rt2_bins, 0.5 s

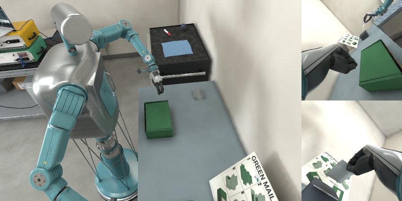R 308 -550 174, 95 -3 -30, 30 -1 95, 0, tips 15 41 123, 20 51 125, 4 53 124. L 404 118 167, 13 -35 -93, -30 88 -38, 0, tips 13 -46 122, 22 -49 125, 4 -48 124. Base. Camera 366 -775 988, -2 71 -70, 99 -7 -9

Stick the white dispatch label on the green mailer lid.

0 128 128 128 128 128 128 255 128 128 128 128 128 128 128 128 128 128 128 128 128 128 128 255 128 128 128 128 128 128 128 128 128 122 169 128
